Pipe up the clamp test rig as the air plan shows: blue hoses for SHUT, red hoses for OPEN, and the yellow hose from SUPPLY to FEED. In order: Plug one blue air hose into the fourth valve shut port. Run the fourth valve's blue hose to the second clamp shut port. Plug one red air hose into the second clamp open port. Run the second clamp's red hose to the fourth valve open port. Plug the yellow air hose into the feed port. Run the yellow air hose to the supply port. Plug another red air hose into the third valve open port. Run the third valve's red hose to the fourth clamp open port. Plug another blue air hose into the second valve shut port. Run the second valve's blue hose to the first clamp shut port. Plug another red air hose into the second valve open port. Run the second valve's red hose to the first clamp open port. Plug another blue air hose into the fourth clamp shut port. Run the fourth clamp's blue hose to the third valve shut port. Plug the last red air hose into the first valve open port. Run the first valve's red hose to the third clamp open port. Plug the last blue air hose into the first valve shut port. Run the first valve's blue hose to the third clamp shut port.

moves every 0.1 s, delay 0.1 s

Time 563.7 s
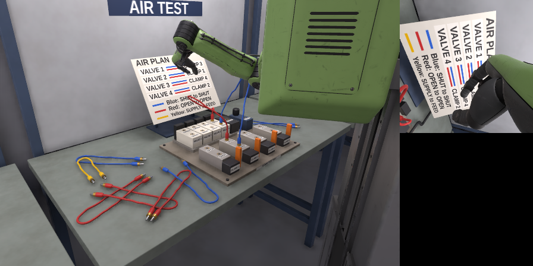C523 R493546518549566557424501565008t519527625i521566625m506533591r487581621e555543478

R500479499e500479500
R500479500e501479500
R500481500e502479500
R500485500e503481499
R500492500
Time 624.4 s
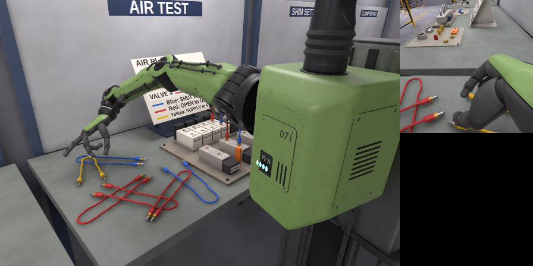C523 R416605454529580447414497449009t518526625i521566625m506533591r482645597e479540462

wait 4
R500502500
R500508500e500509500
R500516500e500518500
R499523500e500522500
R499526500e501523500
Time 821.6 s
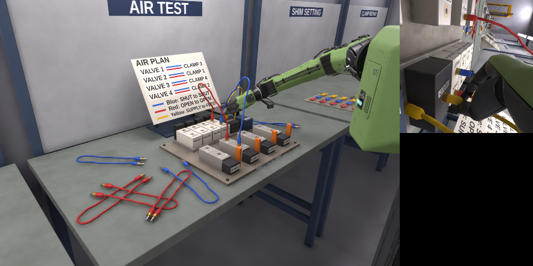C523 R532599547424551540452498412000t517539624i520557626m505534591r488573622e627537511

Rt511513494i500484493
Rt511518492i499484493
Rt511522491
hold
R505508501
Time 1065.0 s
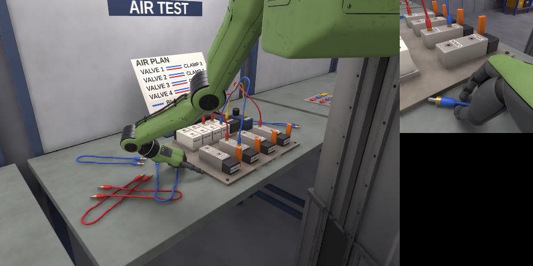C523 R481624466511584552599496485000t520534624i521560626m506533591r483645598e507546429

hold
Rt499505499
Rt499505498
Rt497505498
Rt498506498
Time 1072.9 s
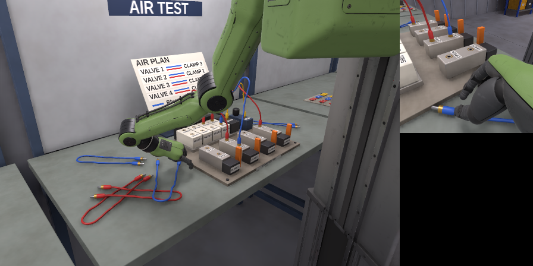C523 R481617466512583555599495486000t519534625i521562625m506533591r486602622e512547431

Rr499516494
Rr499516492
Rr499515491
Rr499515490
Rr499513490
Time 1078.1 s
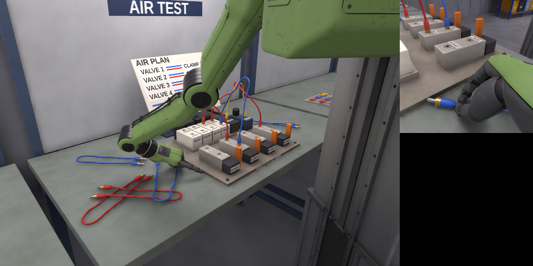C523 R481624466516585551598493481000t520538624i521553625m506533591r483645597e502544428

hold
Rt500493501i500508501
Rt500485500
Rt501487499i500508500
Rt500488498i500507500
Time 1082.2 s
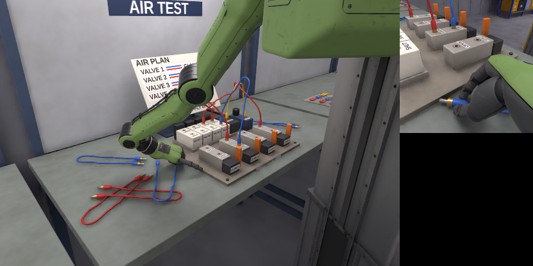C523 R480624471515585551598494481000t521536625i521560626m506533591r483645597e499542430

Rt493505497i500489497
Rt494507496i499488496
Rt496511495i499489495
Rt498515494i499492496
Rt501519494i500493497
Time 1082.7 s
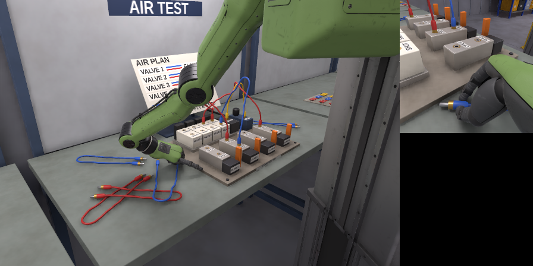C523 R480624472515585551598494481000t517535623i520558625m506533591r483645597e499542430

Rt504519494i501492497
hold
hold
hold
hold
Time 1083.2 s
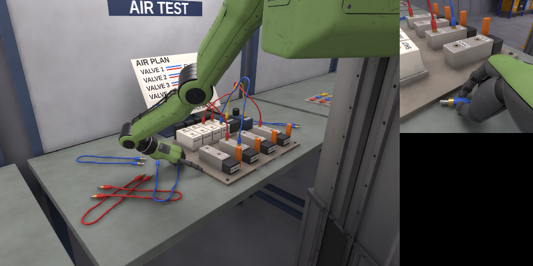C523 R480624471515585551598494481000t520541622i523563626m506534591r483645597e499542430

hold
hold
hold
hold
R500498500500501500500
R500496499501502499500
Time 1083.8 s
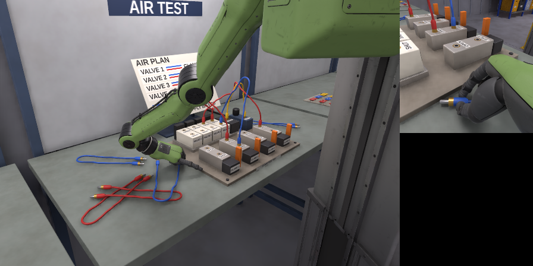C523 R480624471515585551598493481000t520541622i523563626m506534591r483645597e499542430

R499494499502504499500
R499493500502505498500
R500493502501506497500
R502493504501506497500
R504494504501506498500
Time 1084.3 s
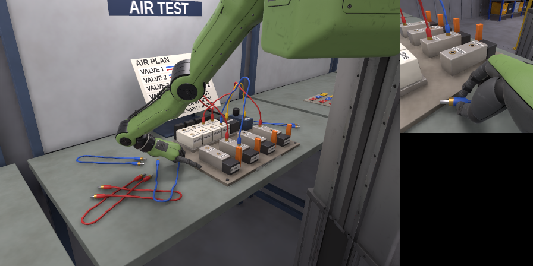C523 R480621472523583551596491472000t520541622i523563626m506534591r483645597e494539430

R506496504501505498500
R507496505500504498500
R507498505500504499500
R504500504500503501500
R502503503501502503500
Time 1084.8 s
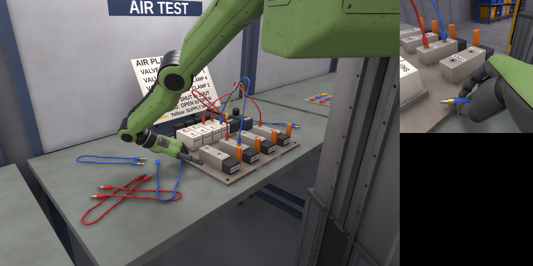C523 R484619474529582550593488464000t520544621i522559625m506534592r483645597e486533430

R501504503502501503500t503507497
R501504503502501503500t503507497
R502504503502501502500
R503504503502500501500t503507497
R503505503t504507497
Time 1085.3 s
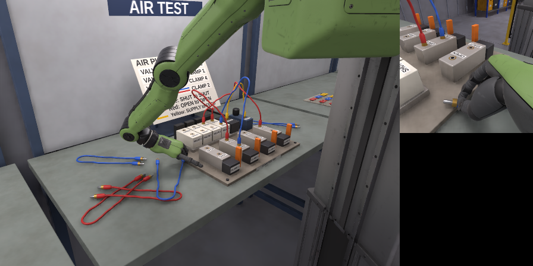C523 R484620475527581552592494462000t522547620i523558625m506534591r483645597e484531431

hold
hold
Rt503506497
Rt502506497
hold
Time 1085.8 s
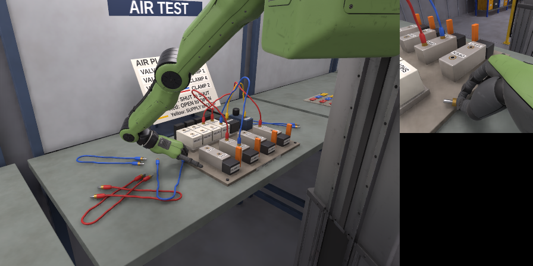C523 R483620475527581553592494462000t523547620i523558625m506533591r483645597e485532431

hold
hold
Rt498489505i500505500
Rt497471506i501508500
Rt497469505i500508499
Rt498474502i500508500
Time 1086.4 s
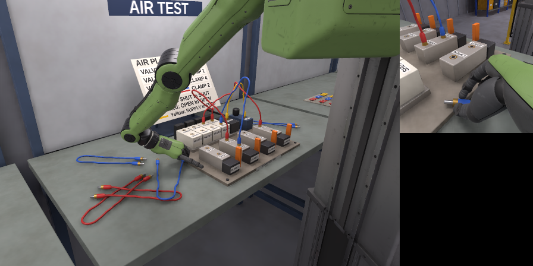C523 R484621476526581552592494462003t521530625i523564625m506533591r483645597e485532431

Rt499496500i499500501
Rt500510499i499496501
Rt500515499
Rt500512499i499497500
hold
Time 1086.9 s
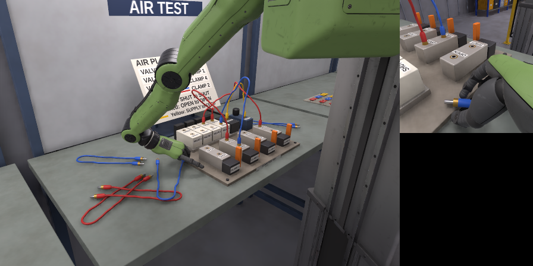C523 R484621476526581552592494462006t520527625i522563625m506533591r483645597e485532431

Ri499499500
hold
hold
hold
hold
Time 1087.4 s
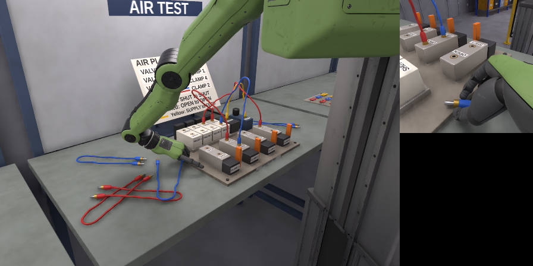C523 R484621476526581552592494462002t520531625i521562625m506533591r483645597e485532431

hold
R500498499500500499500
R500497498499499498500
R500496498499498497500t499501500
R500495497499498497500
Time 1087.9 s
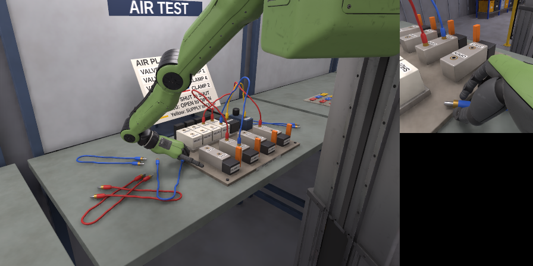C523 R484620476528581552593492463002t520531625i521562625m506533591r483645597e486532431

R499496495500497497500
R499497494501497498500
R500498493501497499500
R500499493500497499500
R500500494500497500500
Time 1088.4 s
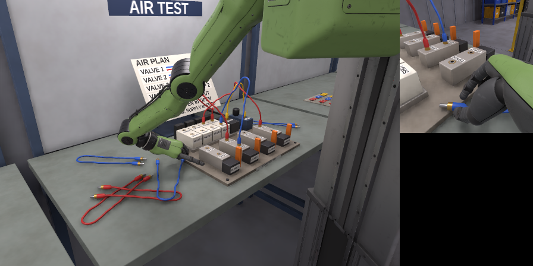C523 R484619473528579554594488468001t519532625i521562625m506533591r483645597e494538431

R499500495500497501500
R500500496
R501501497500499501500
R500500498
R500500498
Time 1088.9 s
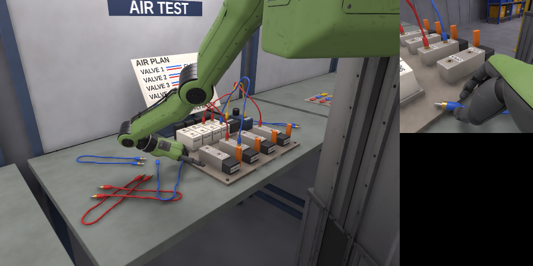C523 R484619471526580555595489472001t519532625i521562625m506533591r483645597e499542430

R500500499500500500500
hold
hold
hold
R500501500501499501500
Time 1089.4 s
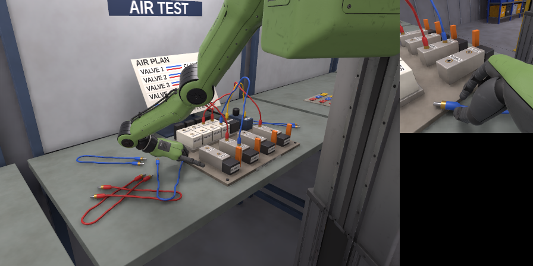C523 R483619470525580555595489472001t519532625i521562625m506533591r483645597e499542430

R500502499501498502500
R501503498501498503500
R502504497502499503500
R502505497501499502500
R501505497500499502500
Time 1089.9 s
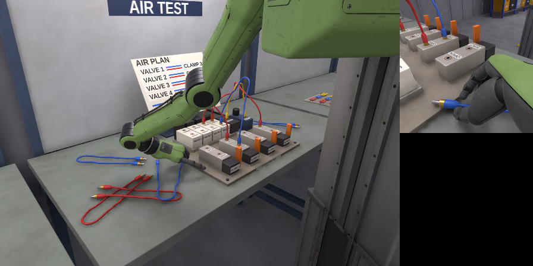C523 R484621470521579557596494474001t519532625i521562625m506533591r483645597e503544430

R500504498
R500503500500500501500
hold
R500500500
hold
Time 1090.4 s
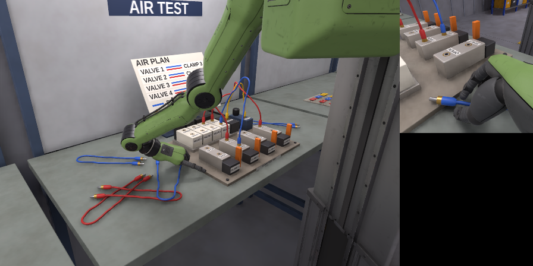C523 R484622469519580557597495475001t519532625i521562625m506533591r483645597e504544430

hold
hold
hold
hold
hold
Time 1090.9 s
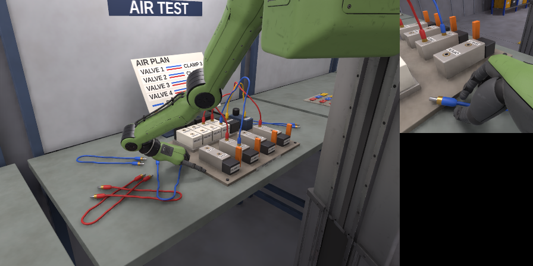C523 R484622469519580557597495474001t519532625i521562625m506533591r483645597e504544430

hold
hold
hold
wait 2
Rt500508499i500492499
hold
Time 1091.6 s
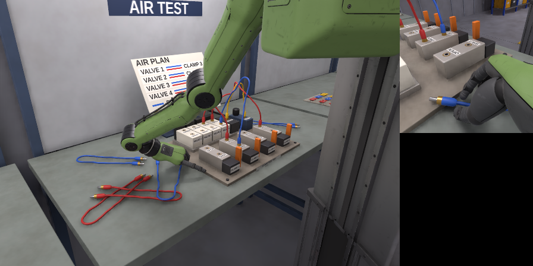C523 R484622469519580557597495474001t519532625i521562625m506533591r483645597e504544430

Ri500492499
Ri500498501
hold
hold
hold
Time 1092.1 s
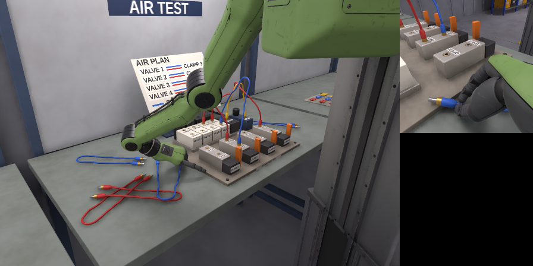C523 R484622469519580557597495474000t519538624i521555626m506533591r483645597e504544430

hold
hold
hold
hold
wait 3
Rt500495500i500508500
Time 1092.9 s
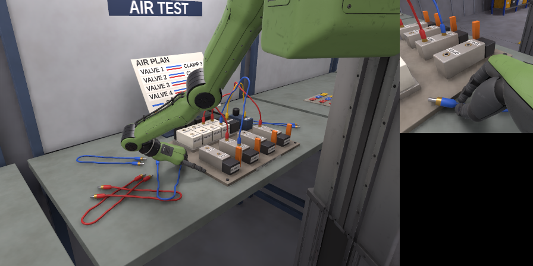C523 R484622469519580557597495474000t519538624i521555626m506533591r483645597e504544430

hold
hold
Ri500501499
hold
hold
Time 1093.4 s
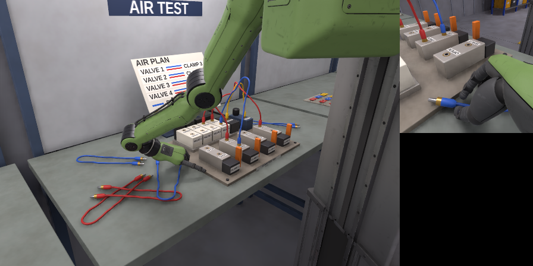C523 R484622469519580557597495474000t519533624i521563626m506533591r483645597e504544430

hold
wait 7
R500501500
R500503500
R499503500500500501500
R499503500
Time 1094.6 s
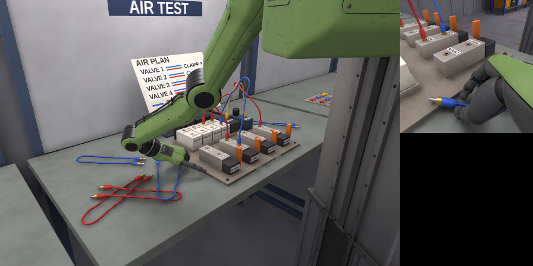C523 R484623469519580557597496474000t519533624i521562625m506533591r483645597e504544429

R499502500
hold
hold
hold
Rt500507500i500492500
hold
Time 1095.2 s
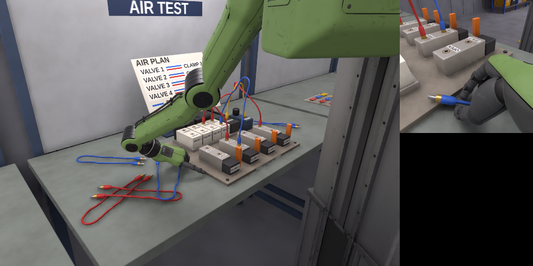C523 R484624469518580557597497474000t519533624i521562625m506533591r483645597e503544429

Ri500492500
Ri500498500
hold
hold
hold
